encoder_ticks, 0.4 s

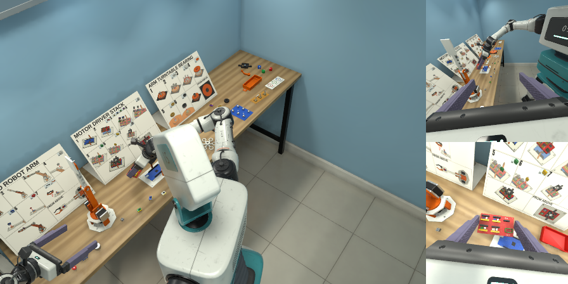R joints 81 76 -95 110 -126 52 53, 541 -399 122, 58 -5 -81, -9 -100 0, 101. L joints 63 41 -37 85 -55 90 -54, 464 96 359, -20 -89 -40, -98 20 4, 128. Torso joints 375. Base. Camera -179 499 1403, 23 -65 -72, -96 -29 -4
2965,2914,962,3303,620,2642,2649,101,2762,2512,1626,3020,1427,3068,1434,128,375,0,0,2048

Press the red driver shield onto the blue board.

2932,3000,970,3361,545,2706,2817,91,2762,2512,1625,3020,1426,3068,1434,128,375,0,0,2048
